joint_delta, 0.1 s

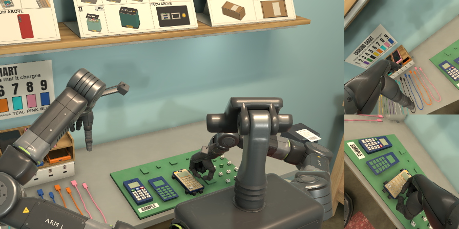R joints 72 54 -61 121 65 -87 43, 441 -191 51, -18 -7 -98, 93 31 -19, 1, tips 18 35 106, 18 59 108, 7 43 74, -10 41 65, -22 39 59. L joints 114 49 -67 106 80 -101 53, 480 216 303, 0 0 -100, -100 0 0, 96, tips 15 12 123, 21 -106 124, 4 -106 125, -13 -107 122, -28 -104 102. Torso joints 234. Base. Camera -423 478 864, 76 -46 -46, -49 -87 6

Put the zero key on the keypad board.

R457609544460655635161499t500500499i500500500m500500500r500500500l501500501 L500500500499499500499500 B500500500
